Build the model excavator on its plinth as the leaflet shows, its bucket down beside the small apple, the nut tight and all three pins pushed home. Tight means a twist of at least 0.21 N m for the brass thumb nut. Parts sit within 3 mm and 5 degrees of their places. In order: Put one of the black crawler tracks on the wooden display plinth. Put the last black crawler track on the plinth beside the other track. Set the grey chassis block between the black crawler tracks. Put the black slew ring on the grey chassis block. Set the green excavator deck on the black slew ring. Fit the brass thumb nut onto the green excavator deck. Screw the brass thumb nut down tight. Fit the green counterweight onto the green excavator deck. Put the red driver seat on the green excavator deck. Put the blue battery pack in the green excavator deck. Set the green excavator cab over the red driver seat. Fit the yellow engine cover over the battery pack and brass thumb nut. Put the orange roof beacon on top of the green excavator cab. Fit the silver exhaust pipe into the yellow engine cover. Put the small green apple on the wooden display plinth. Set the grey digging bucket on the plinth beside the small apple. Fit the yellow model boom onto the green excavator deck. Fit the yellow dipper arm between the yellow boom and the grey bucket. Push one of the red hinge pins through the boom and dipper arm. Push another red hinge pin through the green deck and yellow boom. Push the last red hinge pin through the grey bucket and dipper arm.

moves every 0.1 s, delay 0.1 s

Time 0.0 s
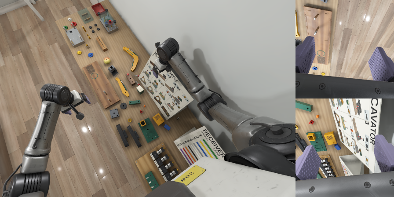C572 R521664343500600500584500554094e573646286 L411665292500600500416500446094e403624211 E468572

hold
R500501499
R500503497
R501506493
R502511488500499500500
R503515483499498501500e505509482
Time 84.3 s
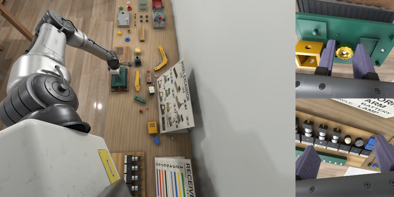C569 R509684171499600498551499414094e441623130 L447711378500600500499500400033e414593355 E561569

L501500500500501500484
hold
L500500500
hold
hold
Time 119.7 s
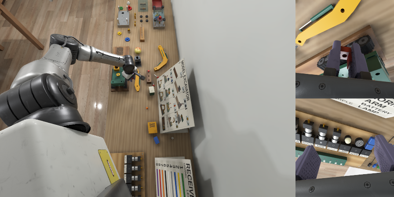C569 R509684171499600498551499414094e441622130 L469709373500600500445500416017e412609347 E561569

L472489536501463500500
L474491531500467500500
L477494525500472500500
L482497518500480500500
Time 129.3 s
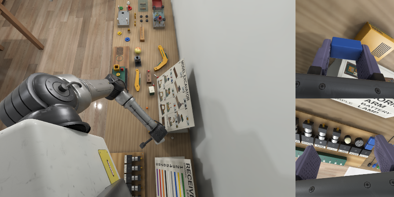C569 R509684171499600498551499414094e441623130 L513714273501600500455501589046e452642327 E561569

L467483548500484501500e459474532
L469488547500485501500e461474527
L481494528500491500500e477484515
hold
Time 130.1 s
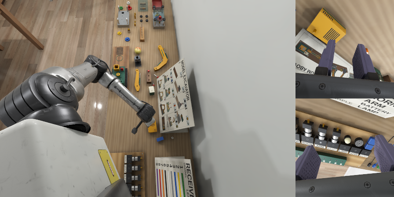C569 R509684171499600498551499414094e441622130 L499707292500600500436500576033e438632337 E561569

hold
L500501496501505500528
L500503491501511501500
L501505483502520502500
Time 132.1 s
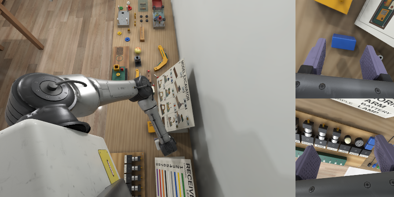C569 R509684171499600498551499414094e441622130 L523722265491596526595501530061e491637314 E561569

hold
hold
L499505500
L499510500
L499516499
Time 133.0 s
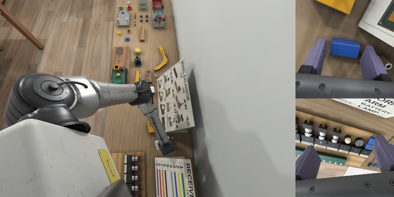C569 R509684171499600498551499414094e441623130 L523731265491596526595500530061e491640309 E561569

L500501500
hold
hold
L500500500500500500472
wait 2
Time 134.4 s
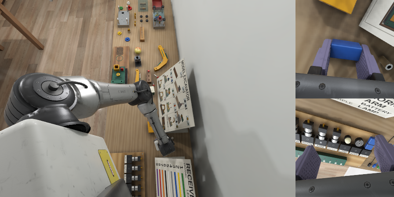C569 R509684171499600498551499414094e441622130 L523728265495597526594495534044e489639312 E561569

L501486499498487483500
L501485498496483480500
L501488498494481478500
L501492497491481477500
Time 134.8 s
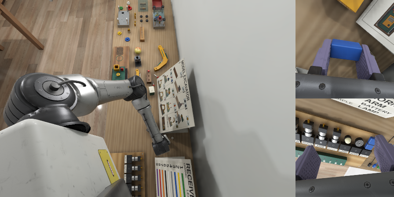C569 R509684171499600498551499414094e441622130 L523722264518596522578473556044e480640317 E561569

L501497497488481477500
L501500497485482478500e468507506
L501503496482483480500
L501505496480484482500
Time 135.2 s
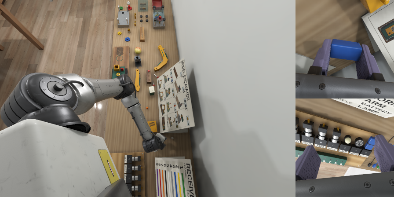C569 R509684171499600498551499414094e441622130 L524722263543589510548467581044e466644320 E561569

L500507496478486484500
L499507496476488486500
L499508497479490490500e475504498
L499508498483493493500
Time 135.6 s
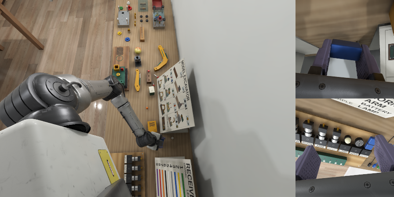C569 R509684171499600498551499414094e441622130 L524725261560579493526489596044e453646320 E561569

L500507498488496496500
L499506499493498498500
L500504500
hold
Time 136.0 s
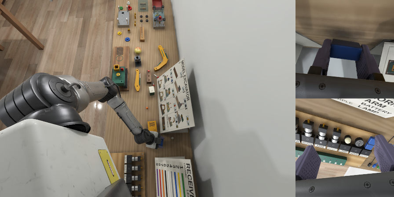C569 R509684171499600498551499414094e441622130 L524727261564575486522500598044e449647318 E561569

hold
hold
L500501500
L500503499
L500504499
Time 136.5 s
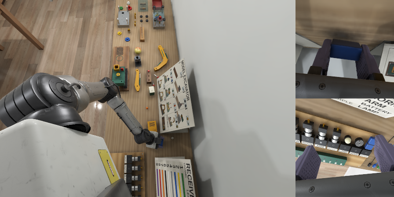C569 R509684171499600498551499414094e441622130 L524728260564575486522500598044e449648317 E561569

L500504500
L500503500
L500502500
hold
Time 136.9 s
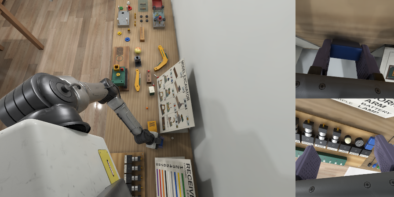C569 R509684171499600498551499414094e441622130 L524729260564575486522500598044e449648317 E561569

hold
L500500500500500500500
hold
hold
hold
L500500500500500500517
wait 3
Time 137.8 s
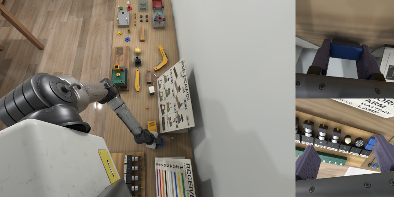C569 R509684171499600498551499414094e441622130 L524729260564575486522500598055e449648317 E561569

hold
hold
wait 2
L500499500
L500497500
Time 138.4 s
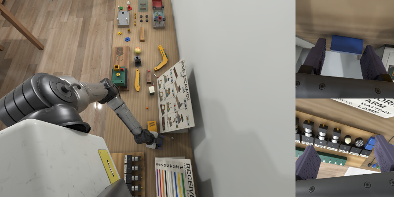C569 R509684171499600498551499414094e441622130 L524729260564575486522500598061e448648317 E561569

L500493501501499501500
L499489501502498503500
L498488501503496507500
L496490502505495514500
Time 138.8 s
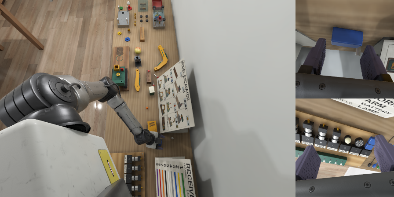C569 R509684171499600498551499414094e441622130 L523725261561579490518499598061e450647319 E561569

L493494503507495520500
L491499503507497527500
L489502502506499531500
L490502501504502529500e535494499
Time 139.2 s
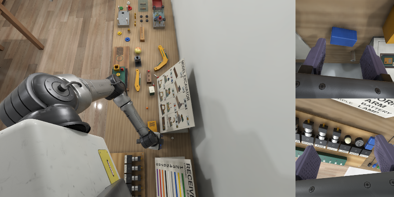C569 R509684171499600498551499414094e441622130 L520724262528596501515495599061e461645320 E561569

L491501500501504524500
L494501500499504518500
L497501500499503511500
L499500500
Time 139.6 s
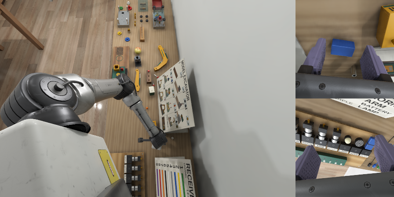C569 R509684171499600498551499414094e441622130 L517724262501600500521500598061e470643320 E561569

hold
hold
hold
L503504499
L506508498
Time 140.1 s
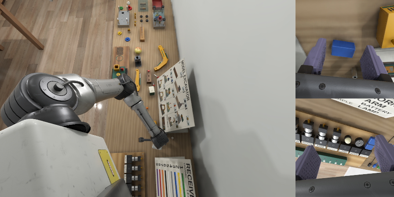C569 R509684171499600498551499414094e441622130 L517724262500600500522500598061e471643319 E561569

L508513498
L507516499
L505514499
L503509499
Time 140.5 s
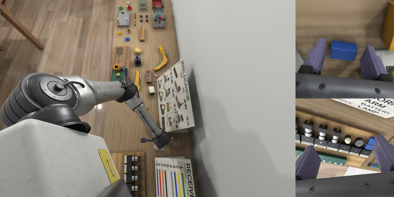C569 R509684171499600498551499414094e441622130 L520730261500600500522500598061e473645315 E561569

L501504499
L500502500
hold
L500500500
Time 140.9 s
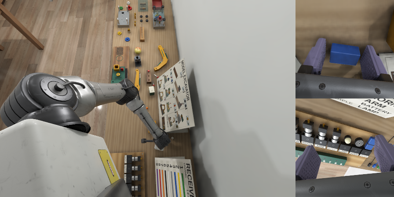C569 R509684171499600498551499414094e441622130 L520732261500600500522500598061e473645314 E561569

L500499500500500501472
hold
L500500500500500500500
hold
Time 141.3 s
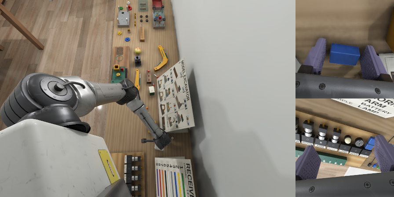C569 R509684171499600498551499414094e441622130 L520732261500600500522500598061e473645314 E561569

hold
hold
hold
hold
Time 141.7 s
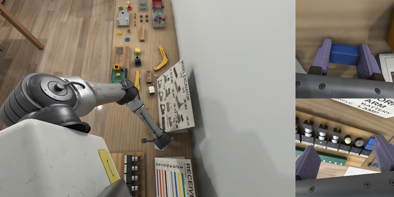C569 R509684171499600498551499414094e441622130 L520732261500600500522500598044e473645314 E561569

L500499500
L500496500
L499490502
L497480507
L493472512e494488523
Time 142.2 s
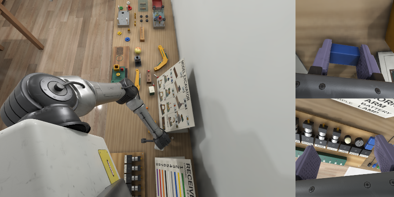C569 R509684171499600498551499414094e441622130 L520728262500600500522500598044e472644318 E561569

L486466522e488482532
L480464530500502500500
L474469539500506500500
L470476545500510501500
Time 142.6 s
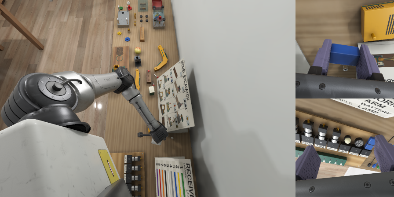C569 R509684171499600498551499414094e441622130 L513714272501600500524500597044e464635333 E561569

L467483549500515501500
L466488551500520500500e469463537
L466490552500523500500e470460534
L466490552500525500500e468459529
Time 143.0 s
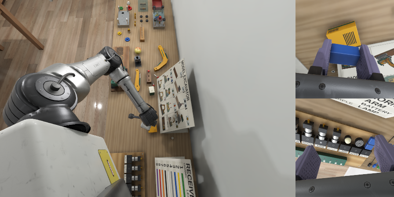C569 R509684171499600498551499414094e441623130 L497706296500600500552500586044e450619349 E561569

L465490552500526500500
L464490552500525501500
L465489552500525501500
L466489552500526500500
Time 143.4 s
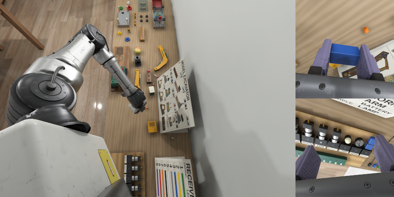C569 R509684171499600498551499414094e441622130 L483702316500600500577500564044e434601358 E561569

L466490552501526500500
L466490552501525500500
L465490552500524500500
L465491552500522500500
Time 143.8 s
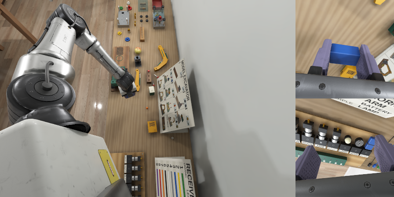C569 R509684171499600498551499414094e441622130 L468697339500600500595500530044e420586359 E561569

L466495551500518500500
L467501549500513500500
L472510543500508500500
L477517535e507504502
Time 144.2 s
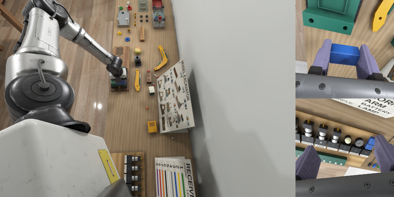C569 R509684171499600498551499414094e441622130 L452698363500600500600500506044e413580358 E561569

L485522523
L492522514
L496518505
L499511501
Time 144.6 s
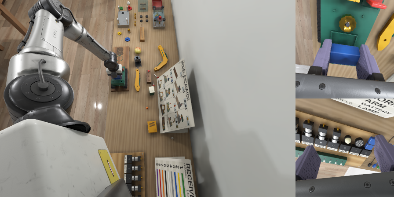C569 R509684171499600498551499414094e441622130 L447706370500600500600500505044e418585359 E561569

L500505500
hold
hold
hold
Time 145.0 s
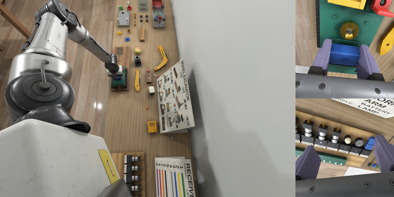C569 R509684171499600498551499414094e441622130 L447708370500600500600500505044e419586359 E561569

L500500500498501499500
L501501499495501496500
L501501499492500494500
L501501499491500494500
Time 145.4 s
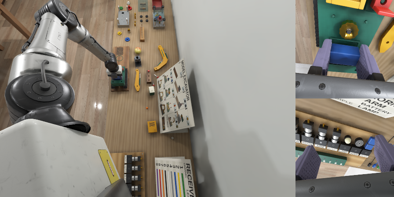C569 R509684171499600498551499414094e441622130 L448708370505600493600495505044e419586359 E561569

L501502500493501495500
L501504500
L500505500
L499503501
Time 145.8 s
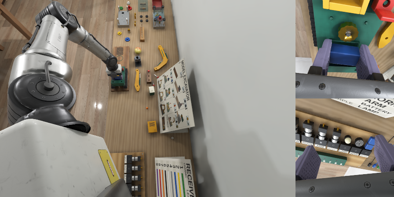C569 R509684171499600498551499414094e441622130 L448710369509599487600491504044e419588358 E561569

L497501502
L497500502502500502500
L498501502504500503500
L498502501506500505500
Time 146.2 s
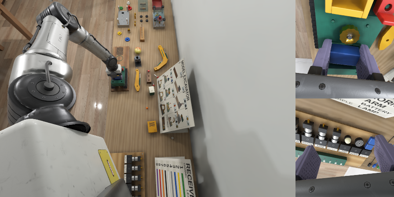C569 R509684171499600498551499414094e441622130 L447710370507599489600493504044e420588359 E561569

L499502501508499506500
L499502500507500505500
L500502500505500503500
hold
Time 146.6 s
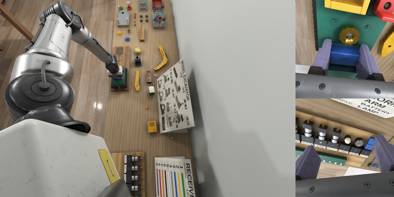C569 R509684171499600498551499414094e441622130 L447711370500600499600500505044e422588360 E561569

L499501500
hold
hold
L500500500500500500500
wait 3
L500500500500500500510
hold
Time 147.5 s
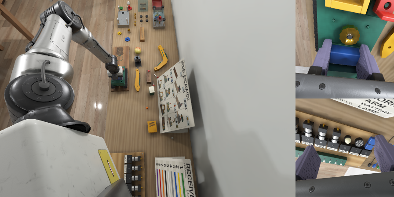C569 R509684171499600498551499414094e441622130 L447711370501600500600499505044e422588360 E561569

hold
hold
hold
L500497500
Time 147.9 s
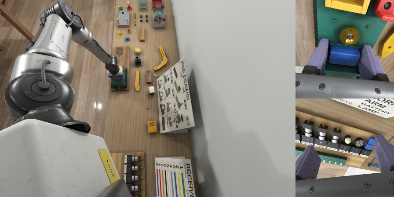C569 R509684171499600498551499414094e441622130 L447711370501600500600499505054e422588360 E561569

L500493500
L503485499e489491499
L508478498e484486498
L519475496500500501500
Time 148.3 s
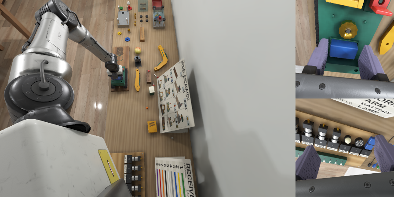C569 R509684171499600498551499414094e441622130 L449705370500600500600500505054e418584359 E561569

L530475494
L542482491
L549492489
L555502487500499500500
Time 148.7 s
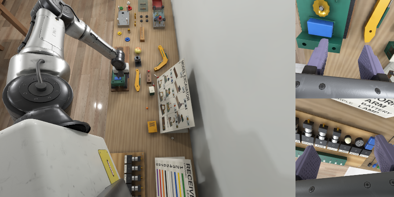C569 R509684171499600498551499414094e441622130 L465697366500600500600500505054e421583360 E561569

L556510487500498500500
L554516488500497500500
L553520488500496499500
L549521489500495499500
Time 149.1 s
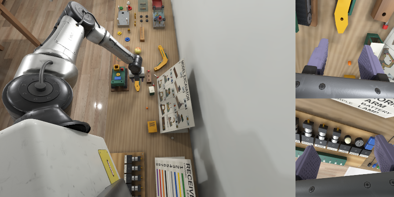C569 R509684171499600498551499414094e441622130 L489704361500600500600500509054e439593361 E561569

L545520490500496500500
L536517492501497500500e536517493
L527514494501497500500
L516511497500498500500
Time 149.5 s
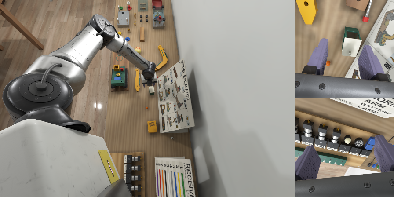C569 R509684171499600498551499414094e441622130 L506711357500600500599500515054e455601358 E561569

L508508498
L503504499
hold
hold
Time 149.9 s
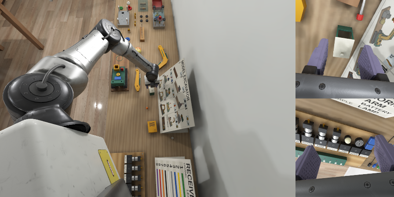C569 R509684171499600498551499414094e441622130 L508714357500600500599500516054e457603357 E561569

hold
L500504498
L500508495
L501513492
L501516492
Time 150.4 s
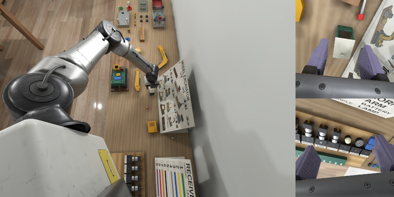C569 R509684171499600498551499414094e441622130 L508716355500600500599500516054e459606356 E561569

L501517493
L500516496
L501512497
L500508499
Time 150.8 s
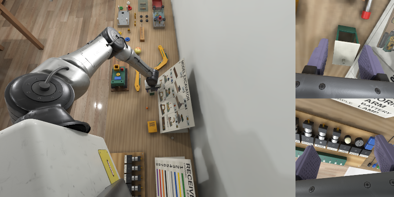C569 R509684171499600498551499414094e441622130 L508723353500600500599500516054e461611353 E561569

L501504500
hold
hold
hold
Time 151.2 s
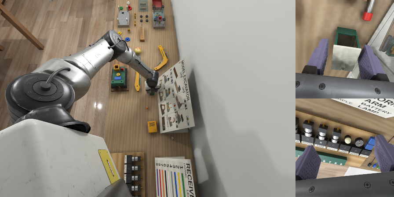C569 R509684171499600498551499414094e441622130 L509725352500600500599500516054e462612352 E561569

L499500500500500500470
hold
hold
hold
hold
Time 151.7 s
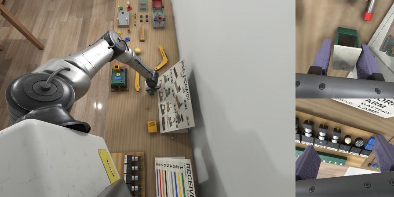C569 R509684171499600498551499414094e441622130 L508725352500600500599500516036e462612352 E561569

hold
L500499500
L499496501
L496491503
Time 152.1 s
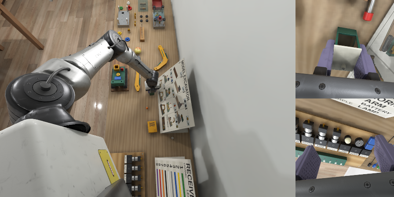C569 R509684171499600498551499414094e441622130 L508724352500600500599500515035e461611353 E561569

L488483509
L479476515500501500500
L468471522500502500500
L460468527500502500500e462468515
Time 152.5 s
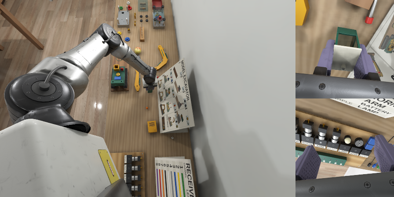C569 R509684171499600498551499414094e441622130 L502716357500600500599500514035e451602358 E561569

L455468531500503500500
L453470533500503500500
L452472534499503500500
L452473534499503500500
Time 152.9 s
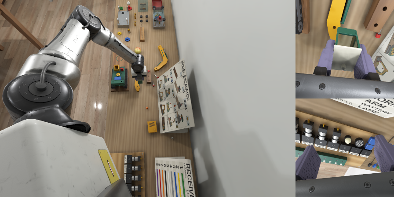C569 R509684171499600498551499414094e441622130 L482702371500600500599500510035e432589361 E561569

L453477533500502500500
L455483530500502501500
L462491526500502501500
L470496522500502500500
